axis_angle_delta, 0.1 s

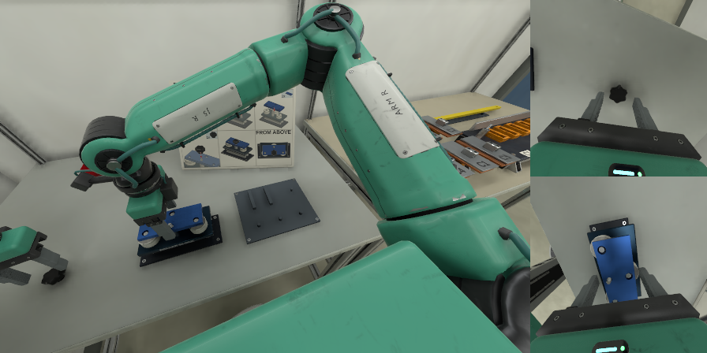R 413 105 94, 0 0 -100, 100 -5 0, 76. L 410 380 47, 0 0 -100, -9 100 0, 55. Base. Camera 130 -26 463, 65 -25 -72, -36 -93 0

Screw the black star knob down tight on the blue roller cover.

right position: 0.0 -0.1 2.3; rotation: 0.88 -0.43 -0.17 0.1
left position: 0.0 -0.1 -1.6; rotation: -0.04 0.08 1.00 0.2
base: 0.0 0.0 0.0
